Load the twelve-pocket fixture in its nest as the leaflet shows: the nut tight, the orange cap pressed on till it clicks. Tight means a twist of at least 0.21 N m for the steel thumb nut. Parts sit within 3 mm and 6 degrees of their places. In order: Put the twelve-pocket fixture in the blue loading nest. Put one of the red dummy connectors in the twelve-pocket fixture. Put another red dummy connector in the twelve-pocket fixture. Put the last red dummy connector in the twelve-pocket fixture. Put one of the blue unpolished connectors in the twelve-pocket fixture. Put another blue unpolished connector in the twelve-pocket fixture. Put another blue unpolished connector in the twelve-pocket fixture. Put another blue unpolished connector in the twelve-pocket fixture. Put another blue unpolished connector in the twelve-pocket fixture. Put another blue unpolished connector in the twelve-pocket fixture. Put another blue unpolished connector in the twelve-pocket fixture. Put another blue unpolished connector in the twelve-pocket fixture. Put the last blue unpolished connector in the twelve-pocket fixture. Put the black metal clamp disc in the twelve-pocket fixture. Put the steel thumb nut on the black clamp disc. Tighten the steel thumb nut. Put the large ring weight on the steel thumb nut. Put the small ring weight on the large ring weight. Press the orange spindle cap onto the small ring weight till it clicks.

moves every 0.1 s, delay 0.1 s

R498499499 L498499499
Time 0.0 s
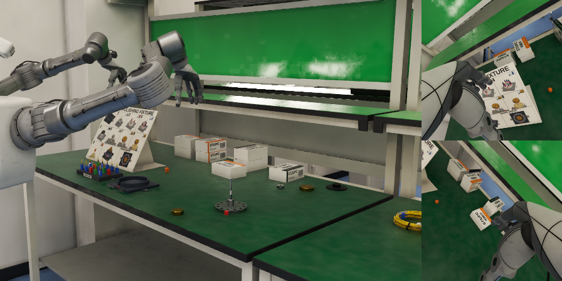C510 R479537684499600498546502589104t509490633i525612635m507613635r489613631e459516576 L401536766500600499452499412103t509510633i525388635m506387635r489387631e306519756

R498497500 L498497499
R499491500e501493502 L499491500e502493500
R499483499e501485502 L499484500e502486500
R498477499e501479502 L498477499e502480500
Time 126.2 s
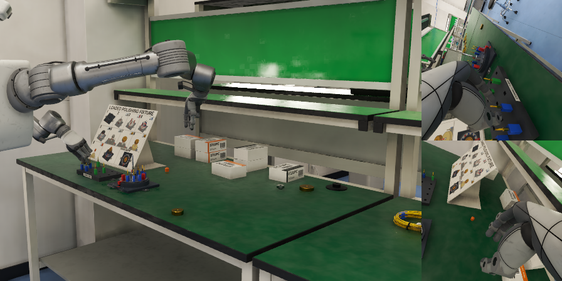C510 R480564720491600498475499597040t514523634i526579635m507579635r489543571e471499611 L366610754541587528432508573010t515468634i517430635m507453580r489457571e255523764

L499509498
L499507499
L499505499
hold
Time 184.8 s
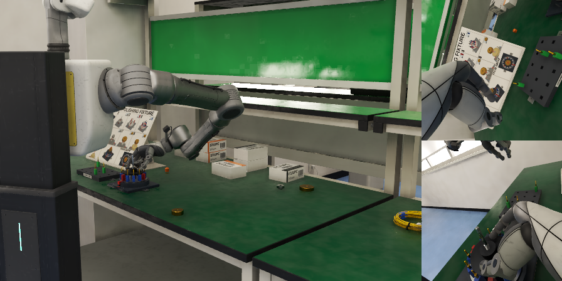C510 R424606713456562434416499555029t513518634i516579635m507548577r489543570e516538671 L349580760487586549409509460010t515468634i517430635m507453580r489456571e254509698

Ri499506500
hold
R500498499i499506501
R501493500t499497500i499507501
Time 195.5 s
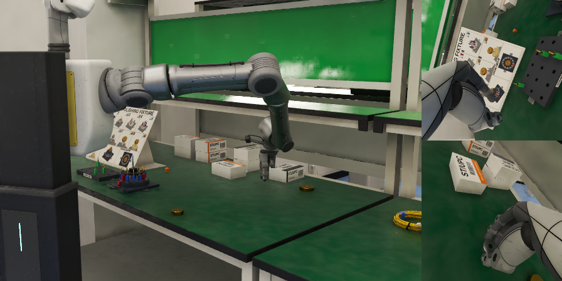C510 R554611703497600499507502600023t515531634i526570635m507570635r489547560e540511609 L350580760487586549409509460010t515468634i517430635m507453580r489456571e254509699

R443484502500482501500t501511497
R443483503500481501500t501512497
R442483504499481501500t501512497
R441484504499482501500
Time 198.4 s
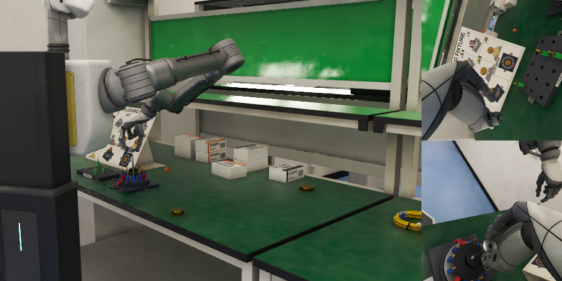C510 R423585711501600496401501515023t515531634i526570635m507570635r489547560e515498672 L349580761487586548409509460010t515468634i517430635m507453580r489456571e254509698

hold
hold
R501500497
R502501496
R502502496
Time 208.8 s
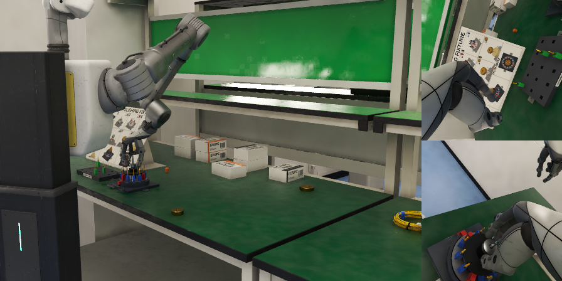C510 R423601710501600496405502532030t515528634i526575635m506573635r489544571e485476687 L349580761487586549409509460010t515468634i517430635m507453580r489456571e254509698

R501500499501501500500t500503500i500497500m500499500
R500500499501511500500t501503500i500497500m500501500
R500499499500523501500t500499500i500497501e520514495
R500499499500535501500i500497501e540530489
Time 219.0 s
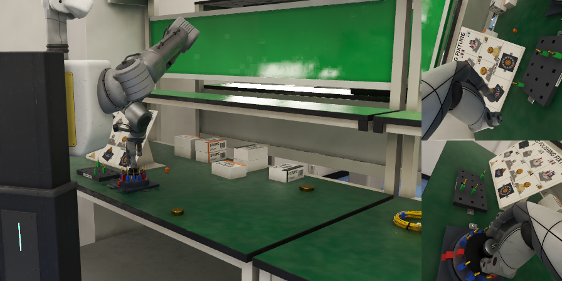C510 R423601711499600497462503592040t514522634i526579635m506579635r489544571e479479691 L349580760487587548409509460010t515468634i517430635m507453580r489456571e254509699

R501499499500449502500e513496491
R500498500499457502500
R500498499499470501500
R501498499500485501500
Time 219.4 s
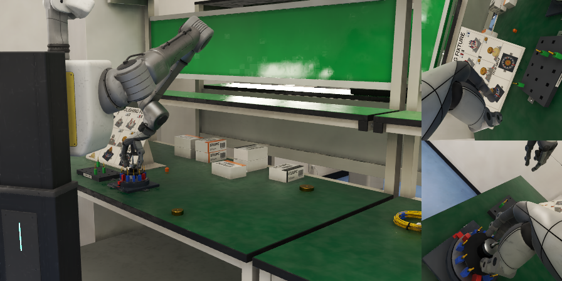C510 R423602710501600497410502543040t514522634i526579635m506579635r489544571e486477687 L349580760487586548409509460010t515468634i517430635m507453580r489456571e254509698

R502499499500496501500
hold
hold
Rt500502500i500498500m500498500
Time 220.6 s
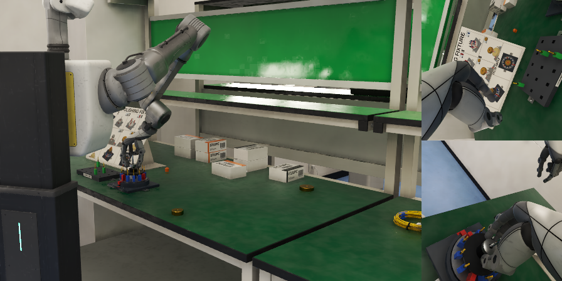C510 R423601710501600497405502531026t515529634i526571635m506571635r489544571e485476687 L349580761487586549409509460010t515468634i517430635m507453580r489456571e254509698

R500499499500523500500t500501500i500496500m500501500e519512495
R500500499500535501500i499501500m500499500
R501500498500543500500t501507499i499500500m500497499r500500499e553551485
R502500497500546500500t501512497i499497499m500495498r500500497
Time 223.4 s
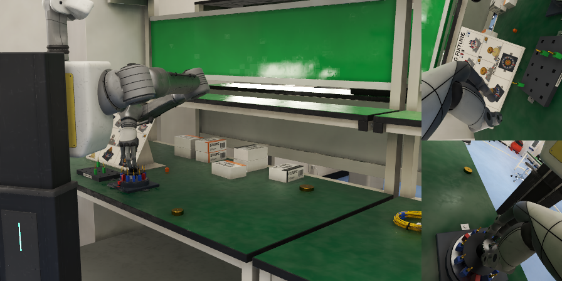C510 R423601709504600501494501400022t515531634i526569635m507569635r489547560e487524696 L349580760487586549409509460010t515468634i517430635m507453580r489456571e254509698

R502500499501546501500t500509498e536503477
R503500499501547501500t500509498
R503501498501547501500t500509498
R502500498501547501500t500509498
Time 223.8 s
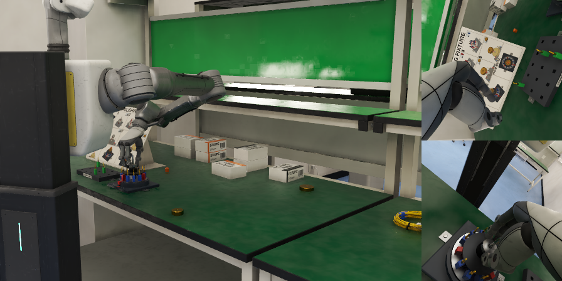C510 R423601709504600498432502427022t515531634i526569635m507569635r489547560e502525686 L349580761487586549409509460010t515468634i517430635m507453580r489456571e254508698

R502500498501547501500t500509498
R502500498501546501500t500509498
R502500498501545501500t500509498
R501500497501540500500t499509498
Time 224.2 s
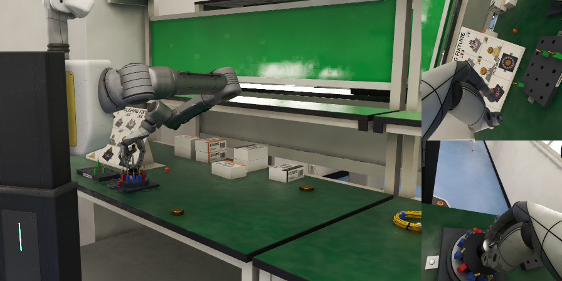C510 R423601710503600496401502487022t515531634i526569635m507569635r489547560e515521675 L349580760487586549409509460010t515468634i517430635m507453580r489456571e254508698

R501501497502534500500t499509498
R500501498502529500500t499508497
R501500497501518500500t499509498
R501499497t499509498m499495498
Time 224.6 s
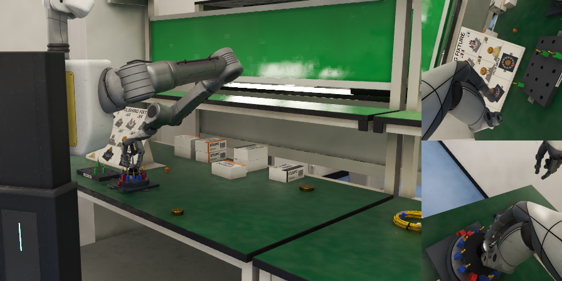C510 R423602711500600496408502540022t515531634i526569635m507569635r489547560e512502677 L349580760487586549409509460010t515468634i517430635m507453580r489456571e254508699

R501500498500501500500t499507498i499496498m499496498
Rt499506499i499497499
R500500497t499506499i499496499e496496503
R497500496500505500500t499507498m500495498e465466518
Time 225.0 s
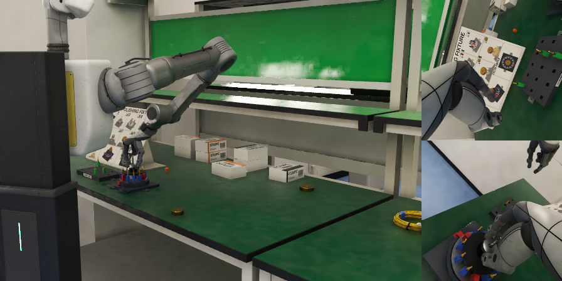C510 R423602711500600496411502545022t515531634i526570635m506569635r489547560e509497678 L349580761487586548409509460010t515468634i517430635m507453580r489456571e254508699

R497500496500512500500t499508498i499494498m500494498
R500499498500516500500t499509498i500496499e442456522
R500498499501517499500t499510498e479487507
R501499498501517499500t499511498m500496499e506506499
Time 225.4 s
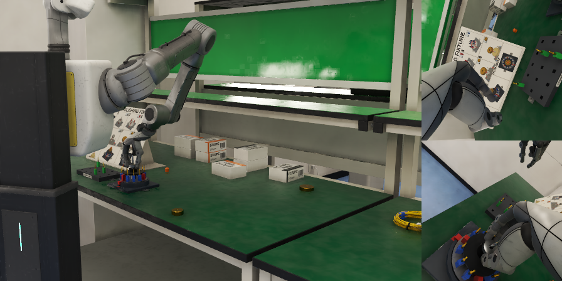C510 R423602710499600496418501557022t515530634i525568634m506568634r489547560e489480687 L349581761487587548409509460010t515468634i517430635m507453580r489456571e254508699

R503499498501519500500t500512497i499499500e511510498
R501499498501523500500t499511497i499498499e503509502
R500500498501522499500t499506498i499497499m500497499e498507504
R501500498501513499500t500501500i500499500m500499500
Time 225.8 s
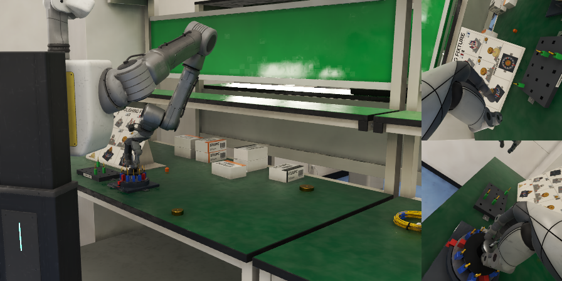C510 R423601711498600496438502578022t515531634i526569635m506569635r489547560e491482687 L350580760487586549409509460010t515468634i517430635m507453580r489456571e254508699

R501499498t500499500m500500499e504505500
Rt500499500i501500500m500501500
Rt500499500i500501500
Rt500498500m500501500
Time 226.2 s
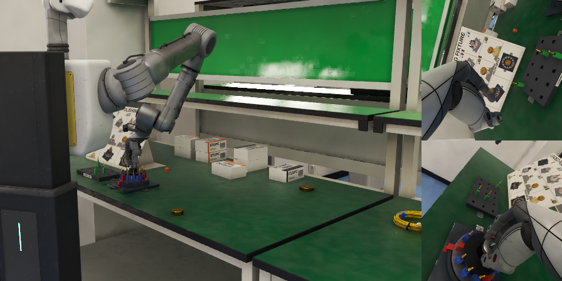C510 R424601711498600497448502585025t515529634i526570635m506571635r489547560e491483687 L349580761487586549409509460010t515468634i517430635m507453580r489456571e254508699

Rt499496500i499504500m500504500
Rt499494500i499508500m500508500r500498504
Ri500508500r500499505
Ri500504500m501504500r500499506
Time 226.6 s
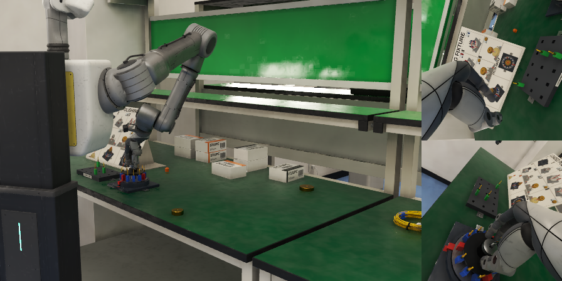C510 R424602711498600497447502585036t514524634i525576635m506577635r489546562e491483687 L349580761487586548409509460010t515468634i517430635m507453580r489456571e254508699

Rr500499506
hold
Rr500498504
hold
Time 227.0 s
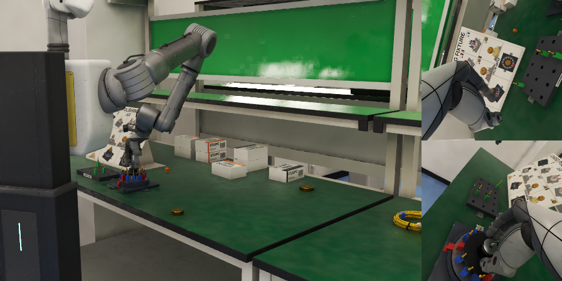C510 R424602711498600497447501585040t514523634i526579635m507579635r489545569e491483687 L349580761487586549409509460010t515468634i517430635m507453580r489456571e254508699

hold
hold
R500499499500495500500
R500499499500482500500
R500499499500468501500
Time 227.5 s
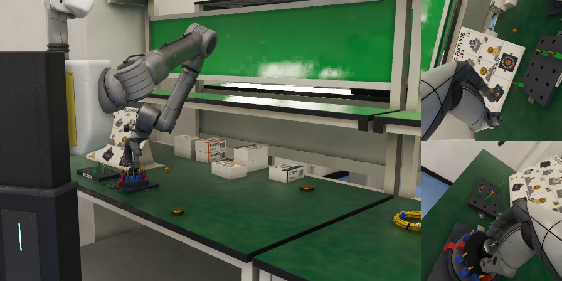C510 R423601710499600497442502582040t514523634i526579635m507579635r489543571e492483687 L349580761487586549409509460010t515468634i517430635m507453580r489456571e254508699

R500500499500456501500
R502500500500448500500
R505500501500445500500
R505499501499445500500
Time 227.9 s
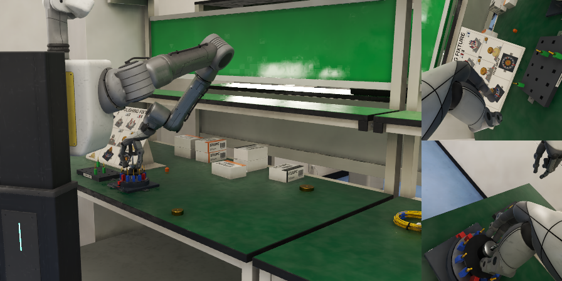C510 R422602710501600497404502529040t514523634i526579635m507579635r489543571e506494680 L349580760487586549409509460010t515468634i517430635m507453580r489456571e254508699

R503499501499445500500
R500499500499445501500
R499499500499445500500
R498499499499444500500
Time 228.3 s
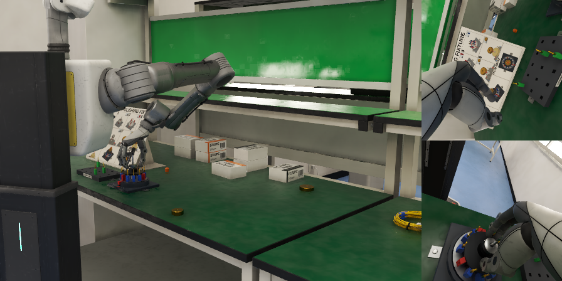C510 R423602710503600498408502460040t514523634i526579635m507579635r489543571e507510683 L349580761487586549409509460010t515468634i517430635m507453580r489456571e254508698

R498499499499444500500
R499499499500444499500
R500499499500445499500
R499499499500445499500e450491522
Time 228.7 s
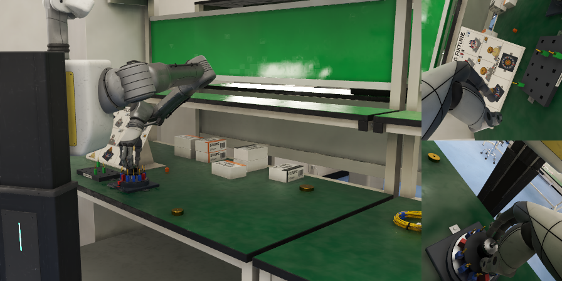C510 R424602709502600501466502406040t514523634i526579635m507579635r489543571e490512694 L349580761487586548409509460010t515468634i517430635m507453580r489456571e254508699

R499499499500444499500
R499499499501444498500
R499499498501445498500
R500499498500444499500
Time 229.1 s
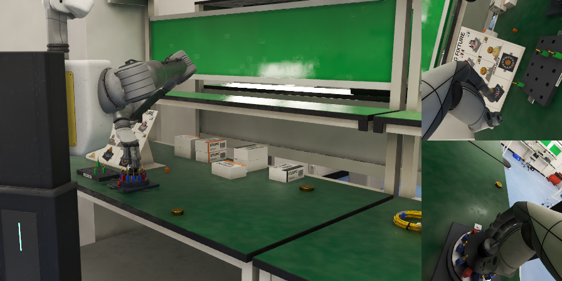C510 R424602709501600503554502416040t514523634i526579635m507579635r489543571e472508702 L349580761487586548409509460010t515468634i517430635m507453580r489456571e254508699

R500499498500444499500
R500499498500444499500e474479502
R500499498501445499500
R500498498501444499500
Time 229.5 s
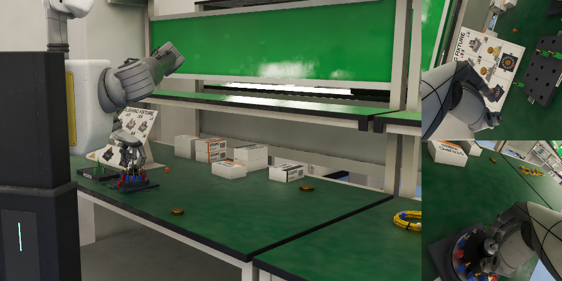C510 R425602710498600503598502481040t514523634i526579635m507579635r489543571e461500703 L349580761487586548409509460010t515468634i517430635m507453580r489456571e254508699

R500498498500444500500
R500499498500444500500e495475494
R501499498500444500500
R501498498501445500500
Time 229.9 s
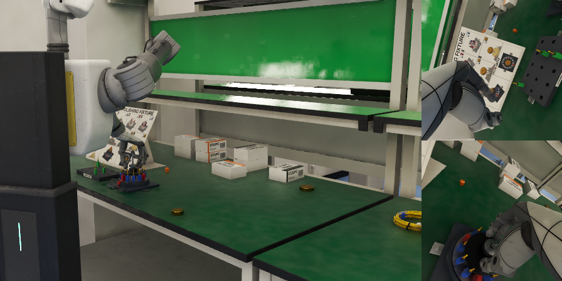C510 R425602710496600501581502559040t514523634i526579635m507579635r489543571e457490702 L349581761487586548409509460010t515468634i517430635m507453580r489456571e254508699

R501498498501445500500
R501499497500445500500e518479488
R501499497500444500500
R502499497500445501500e551492482
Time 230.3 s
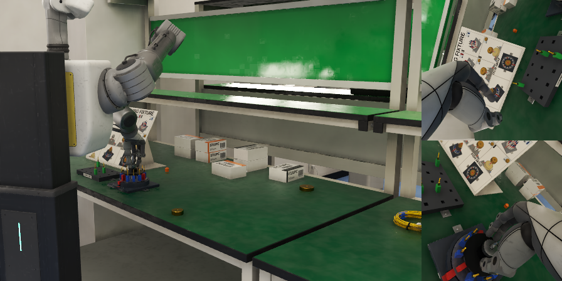C510 R424602711497600498514502599040t514523634i526579635m507579635r489543571e462481697 L349580761487586548409509460010t515468634i517430635m507453580r489456571e254509699

R502499498500445501500e570504477
R503499498500444501500e565508475
R503499499500444501500e542503480
R501499499500448501500e516497490
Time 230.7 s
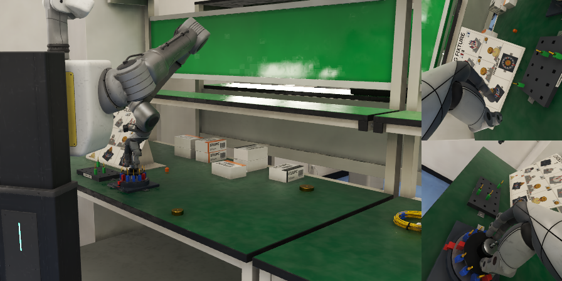C510 R424602711500600496438503578040t514523634i526579635m507579635r489543571e484479689 L350580760487586549409509460010t515468634i517430635m507453580r489456571e254508699

R500498499500456502500
R500497499499468502500
R501498498499484501500
hold
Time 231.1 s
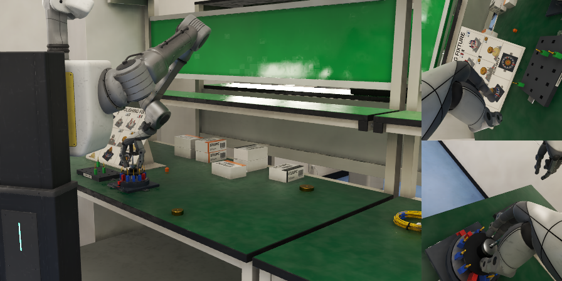C510 R423601710501600497405502532040t514523634i526579635m507579635r489543571e486477687 L349581761487587548409509460010t515468634i517430635m507453580r489456571e254508698

hold
R501500499500500500500
Rt501503500i500497500m500497500
Rt501505500i500495500m500495500
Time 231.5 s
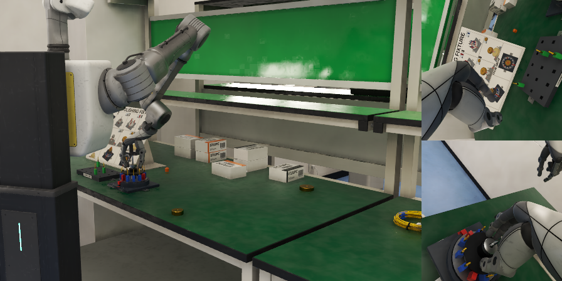C510 R423601710501600496405502531040t514523634i526579635m507579635r489543571e485476687 L349580760487586549409509460010t515468634i517430635m507453580r489456571e254508699

R500499499t501505500i500495500m500495500
R500499499t501505500i500495500m500495500
Rt501504500i500495500m500495500
Rt501504500i500495500m500495500
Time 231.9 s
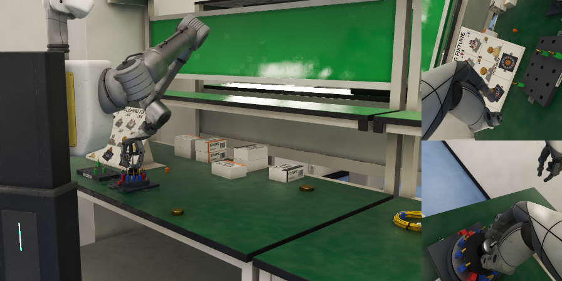C510 R423601710501600496405502531027t515529634i526572635m507573635r489543571e485476687 L349580761487586549409509460010t515468634i517430635m507453580r489456571e254508698

Rt501504500i500495500m500499500
Rt500502499i500499499m500499499
R501500499500504501500t500506498i499497499m500497498r500500499
R501500499500515501500t501508498m500495498r500500497e515510497
R500500499501527500500t500507498i499496499
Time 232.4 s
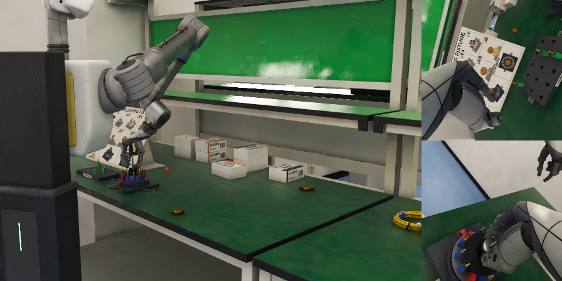C510 R423602710501600496406502533024t515530634i526570635m507571635r489543571e485477687 L349580761487586548409509460010t515468634i517430635m507453580r489456571e254508699

R500500498500537500500t501509498r500500497
R500500498500543500500t501510498i499496499r500500497
R501500498500547500500t501512497r500500497
R500499498501548500500t501511497i499495499m499496499r500500497
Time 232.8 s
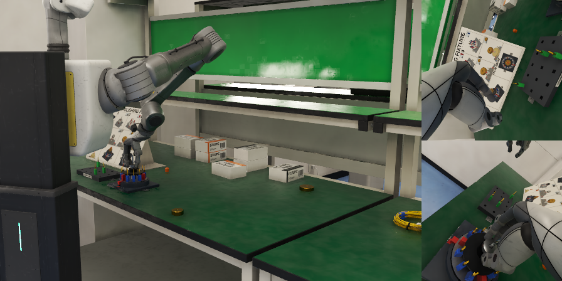C510 R423602711499600496433502574023t515531634i525569635m507570635r489543567e501490683 L349580760487586549409509460010t515468634i517430635m507453580r489456571e254508699

R499499498501547501500t500510498r500501497e492542514
R499500499501547500500t500509498i499493498r500501497
R499500499501547500500t500509498m500495498e466525527
R499500499501547499500t500509497r500501498
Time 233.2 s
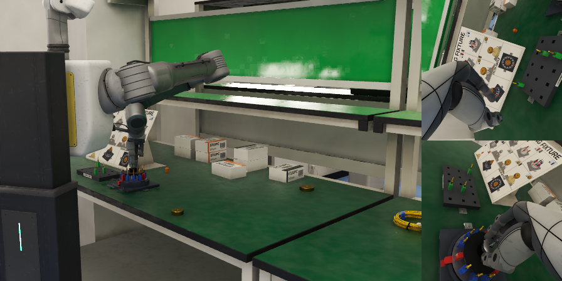C510 R424602711497600497488502599022t516532634i526570636m506570635r489544563e501509687 L349580761487586548409509460010t515468634i517430635m507453580r489456571e254509698

R499500500501547499500t500509497
R499500499500547499500t500509497i499494498m500496499r500501499e462521520
R499500499500547499500t500510498r499502499e458502520 Le501499502
R499500500501547499500t500510498e456486518 Le502500502
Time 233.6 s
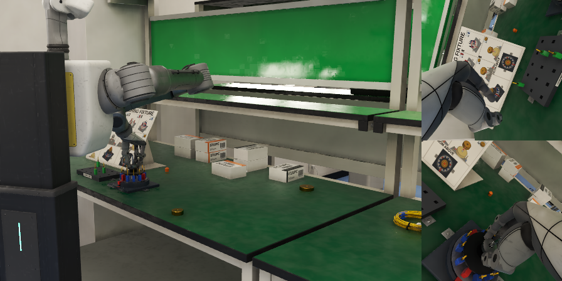C510 R425602710496600500561503579022t515531634i526570635m506570635r489545561e487519696 L349580761487586548409509460010t515468634i517430635m507453580r489456571e254508699

R499500500501547499500t500510498e458478515
R499500500500547499500t500510498e464479511
R500500501500547500500t500509498e479494506 Le501503501
R500500501500547500500t500509498e493505502
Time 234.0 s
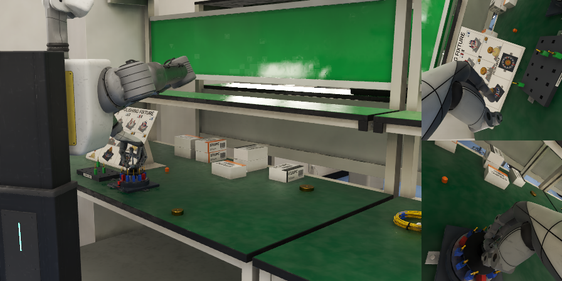C510 R425602709498600503598501522022t516532634i526570635m506570635r488547560e470511702 L349580761487586549409509460010t515468634i517430635m507453580r489456571e255508699

R501500500500547500500t500509497e497506501
R501500500500546500500t499509498
R501501500500546501500t499509498
R501501500501547501500t499509498
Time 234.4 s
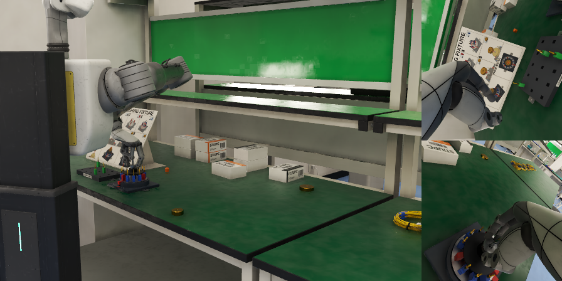C510 R425602709501600503589501455022t515532634i526570635m506570635r488547560e469514703 L349580761487586549409509460010t515468634i517430635m507453580r489456571e254508699

R501500500501547501500t499509498
R501500500500547501500t499510498
R502501500500547501500t499509497
R501501500501547500500t499510497
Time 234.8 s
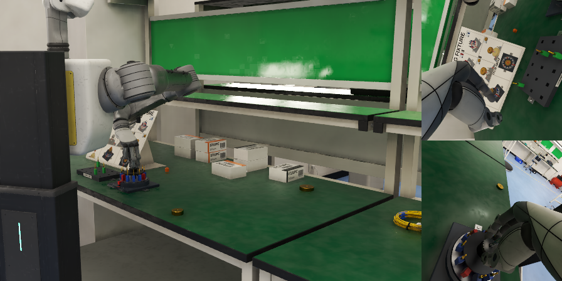C510 R424602709502600503548501412022t515532634i526570635m506570635r488547560e478521700 L349580761487586548409509460010t515468634i517430635m507453580r489456571e254508699

R501501499501547500500t499509497e534509483
R502500499501547501500t499509498
R502500499501547501500t499510498
R502500499501547501500t499510498
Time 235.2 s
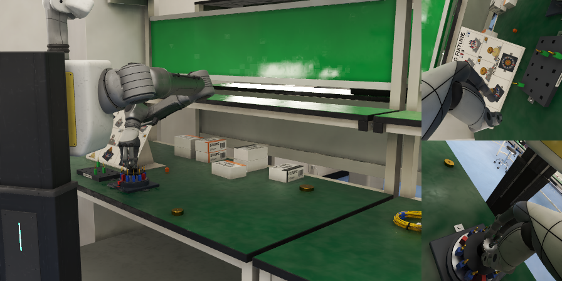C510 R423602709505600501480502402022t515531634i526570635m506570635r488547560e492525693 L349581761487586549409509460010t515468634i517430635m507453580r489456571e254509698

R501500498501547501500t499510498
R501500498501547501500t499510497
R501501498501547502500t499510497
R501501498501547501500t499510497
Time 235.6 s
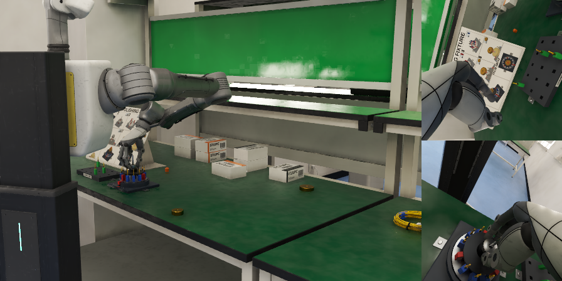C510 R423602709505600498417502444022t515531634i526569635m506569635r488547560e507526682 L349580761487586548409509460010t515468634i517430635m507453580r489456571e254509698

R501500498501547501500t499511497
R501500498501544501500t499510497
R501500498501538501500t499510497e502460497
R499501498502533500500t499510497
